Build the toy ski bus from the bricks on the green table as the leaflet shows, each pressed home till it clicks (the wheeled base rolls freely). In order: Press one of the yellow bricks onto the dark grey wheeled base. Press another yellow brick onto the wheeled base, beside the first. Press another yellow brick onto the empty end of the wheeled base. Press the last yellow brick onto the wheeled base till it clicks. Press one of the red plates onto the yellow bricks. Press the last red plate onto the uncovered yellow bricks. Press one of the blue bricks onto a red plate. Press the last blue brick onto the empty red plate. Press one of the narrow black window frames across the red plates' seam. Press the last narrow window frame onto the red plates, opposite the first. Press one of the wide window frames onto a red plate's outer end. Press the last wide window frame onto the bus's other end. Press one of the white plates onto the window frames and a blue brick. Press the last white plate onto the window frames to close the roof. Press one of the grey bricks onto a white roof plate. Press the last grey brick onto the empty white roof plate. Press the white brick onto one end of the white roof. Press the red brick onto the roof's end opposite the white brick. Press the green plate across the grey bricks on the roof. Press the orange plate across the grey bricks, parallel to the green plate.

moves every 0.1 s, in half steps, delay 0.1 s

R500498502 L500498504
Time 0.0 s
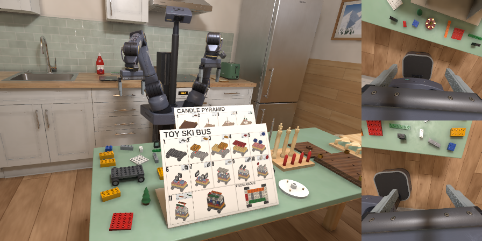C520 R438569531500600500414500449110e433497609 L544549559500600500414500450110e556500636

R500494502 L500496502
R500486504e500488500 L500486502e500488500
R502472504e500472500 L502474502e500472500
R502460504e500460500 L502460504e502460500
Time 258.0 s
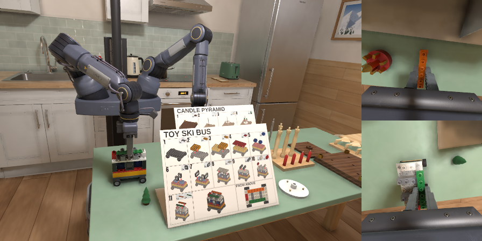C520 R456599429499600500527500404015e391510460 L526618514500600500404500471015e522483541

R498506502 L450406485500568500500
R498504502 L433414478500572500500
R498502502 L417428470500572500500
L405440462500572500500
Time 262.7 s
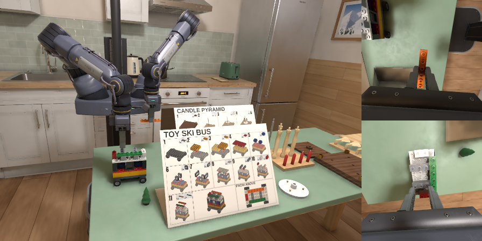C520 R443594438499600500527500404030e378499462 L468588482500600500473500596015e506477527

R394502575502500500500 L465502391
R400510571 L459504387498502498500
R410518562502500500500 L453504383
R425526552 L453506387
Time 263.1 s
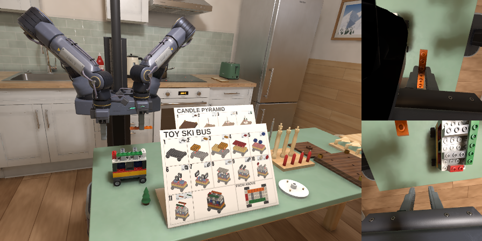C520 R421596453500600500527500404030e362488467 L459588458501600500473500596015e498487511

R451528535502500500500 L461516399
R474526519 L472526419
R490516508 L487534452
L498534484
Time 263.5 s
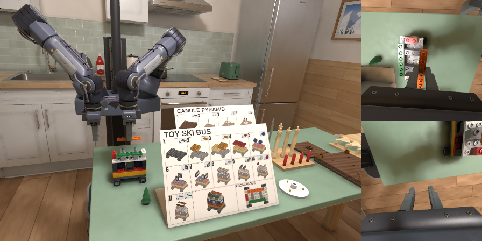C520 R414601457500600501527501404030e359488468 L453594440501600501473500596015e490499499

L504520502
hold
L502498502
hold
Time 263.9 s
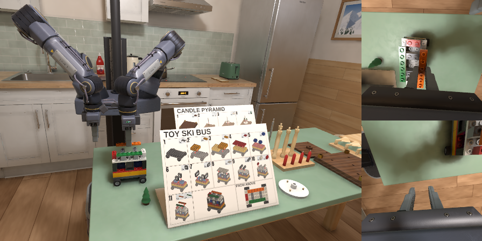C520 R414601457500600501527501404030e359488468 L453596440501600500473501596015e490500499

hold
hold
hold
R502500502
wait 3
L500504502
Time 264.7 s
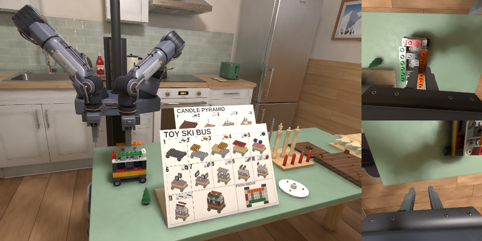C520 R414601457500600501527501404030e359488467 L453596440501600500473500596015e490500499

L500510502502500500500
L502514504
L502512504
R500498504 L500510504
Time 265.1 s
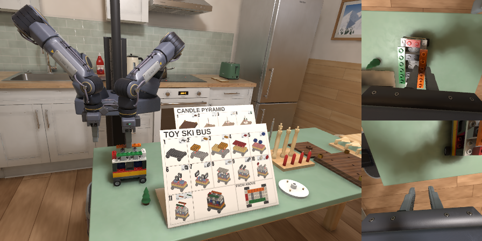C520 R414601457500600501527501404030e359488467 L454599440501600501473499596015e490501498

L500506502
R500498502
hold
hold
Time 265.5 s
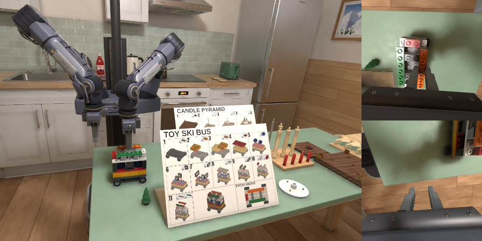C520 R414601457500600501527501404030e359488468 L454600440501600501474499596015e490502498

hold
L500494502
L500490502e504504500
hold
L500498502500498500500
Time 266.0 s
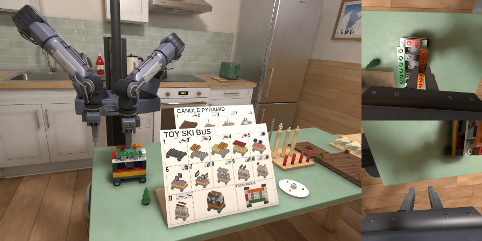C520 R414601457500600501527501404030e359488468 L454599440501600501473499596015e490502498

L500502500
L500506500
hold
hold
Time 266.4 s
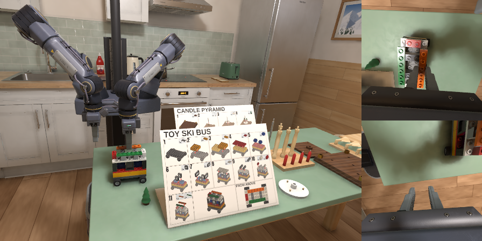C520 R414601457500600501527501404030e359488468 L454600440501600501473499596015e490503497

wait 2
L500496502
L500492502
L500492504
L500496504500502500500
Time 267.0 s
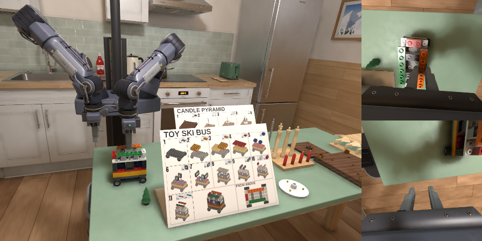C520 R414601457500600501527501404030e359488468 L454599440501600501473499596015e490502498

L500502502
L500506502
L500506502
hold
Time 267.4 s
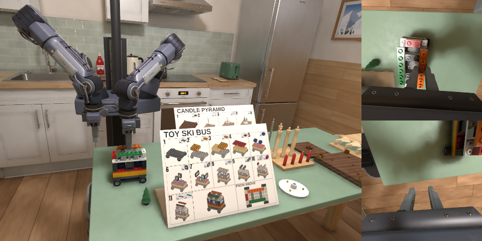C520 R414601457500600501527501404030e359488468 L454600440501600501473499596015e490502498

hold
L500498502
hold
L500502502
L500506502
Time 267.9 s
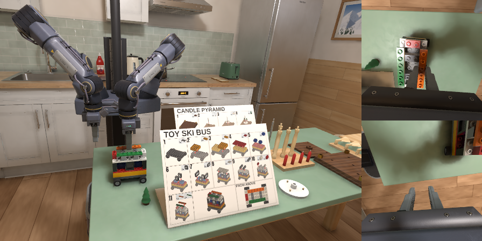C520 R414601457500600501527501404030e359488468 L454600440501600501473499596015e490503497

L500510502
L500512504
L500512504
L500512504
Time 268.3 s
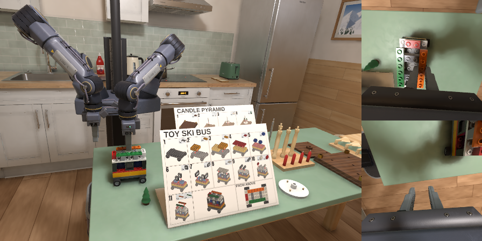C520 R414601458500600501527501404030e359488468 L453601440501600500473500596015e490503497

hold
hold
L502506504
L502500504
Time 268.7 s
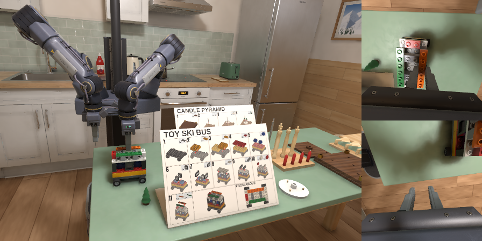C520 R414601457500600501527501404030e359488467 L453601440501600500473500596015e490503497

L502498504
hold
hold
hold
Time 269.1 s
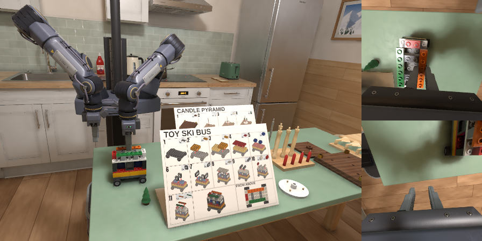C520 R414601457500600501527501404030e359488468 L453601440501600501473500596015e490503497

hold
hold
L500498504
hold
hold
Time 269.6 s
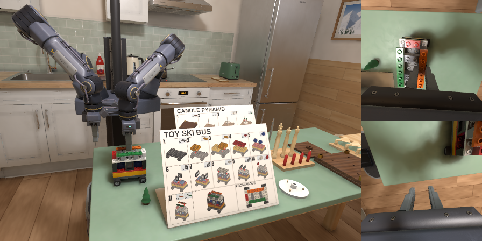C520 R414601457500600501527501404030e359488468 L453601441501600501473500596015e490503497

hold
hold
hold
L500498502500500500515
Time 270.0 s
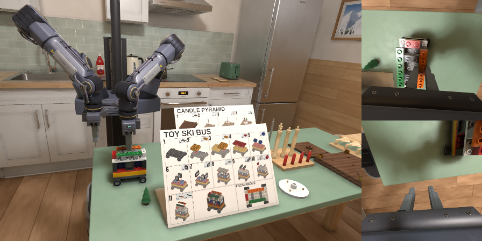C520 R414601457500600501527501404030e359488468 L453601441501600501473500596015e490503497

hold
hold
hold
hold
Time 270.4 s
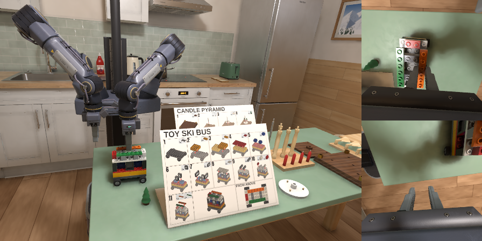C520 R414601457500600501527501404030e359488468 L453601441501600501473499596020e490503497

hold
R500500502500500500540 L500494502
R500500502500500500540 L500478502
R500498502500500500540 L500454502500500500540
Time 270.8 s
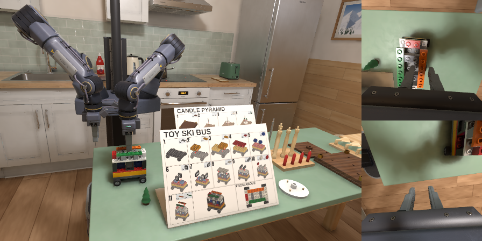C520 R414601457500600501527501404032e359488468 L453600441501600501473499596030e490502498

R500498502500500500540 L504422504500500500540
R500498502500500500540 L510398508500500500540
R500498502500500500540 L527388519500500500540
R500498502498500500539 L543386531500500500537e535442555
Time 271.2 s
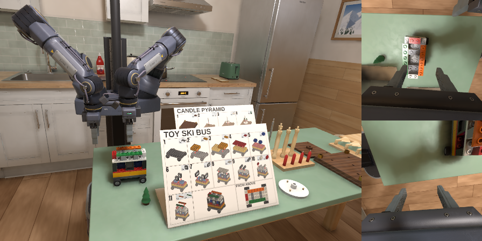C520 R414601457500600501527501404071e359488468 L454586441501600501473500596073e491494502

L555402541
R500498502500500500500 L567416546500500502500
R500500502 L577434552
L588452558
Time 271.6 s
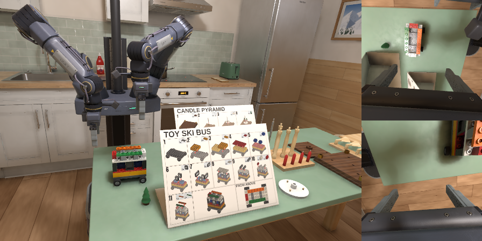C520 R414601457500600501527501404110e359488468 L468562450500600500473500596110e502480520

L590468562
R500498502 L584482560
L579488554
L571492544
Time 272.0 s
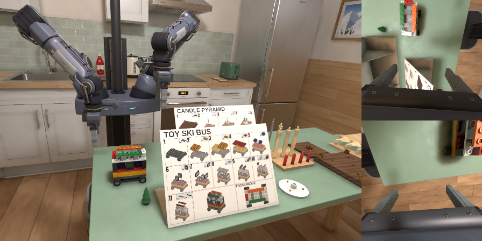C520 R414601458500600501527501404110e359488468 L487556463500600500473500596110e509473536

L553496535
L535498527
L516498514
hold
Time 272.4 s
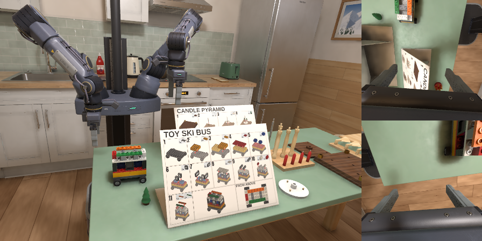C520 R415601457500600501527501404110e359488468 L497556469500600500473500596110e511471542

L500500502
hold
R498494502
R498474504
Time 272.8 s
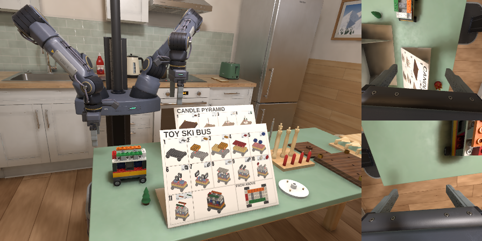C520 R414601457500600501527501404110e359488468 L497556469500600500473500596110e511471542

R494452506
R478430511e461462537
R460422515
R445438521
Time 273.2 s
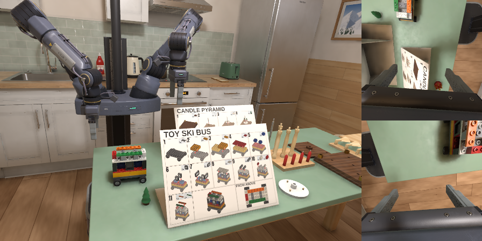C520 R411590459500600501527501404110e351480476 L497556469500600500473500596110e511472542

R441464526
R453484521
R466494515
R484498508
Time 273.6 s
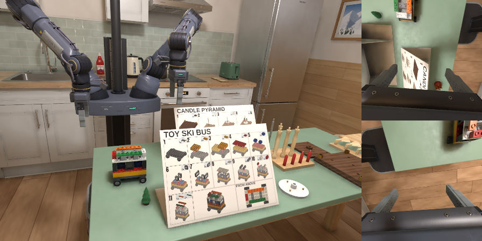C520 R400583463500600501527501404110e344474484 L497556469500600500473500596110e511472542

R494500504
hold
hold
hold
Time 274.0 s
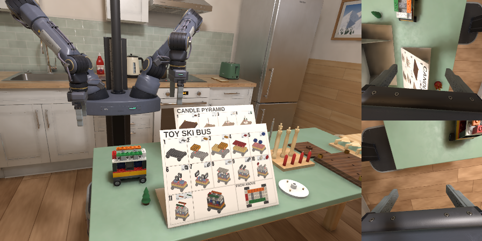C520 R399583464500600501527501404110e343474485 L497556469500600500473500596110e511472542

hold
hold
hold
hold
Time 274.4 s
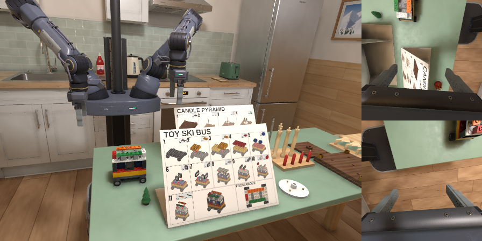C520 R399583464500600501527501404110e343474485 L497556469500600500473500596110e511472542

hold
hold
hold
hold
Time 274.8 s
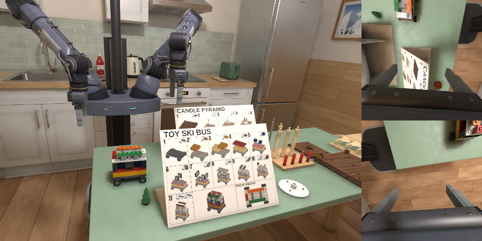C520 R399583464500600501527501404110e343474485 L497556469500600500473500596110e511472542

done
